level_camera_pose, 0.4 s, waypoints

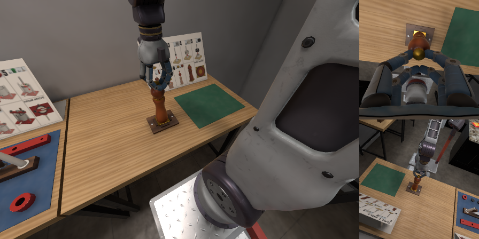R -77 252 388, -1 100 0, 78 0 62, 19, tips 19 -17 147, 18 17 146, -18 6 143, -18 -5 143. Camera 483, 0 76 65, 100 0 0
R481563347499600500578500562019t500500500i500500500m500500500r500500500

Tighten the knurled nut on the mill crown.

R479563346500600500594500535005t500516494i500480491m500493496r500508496
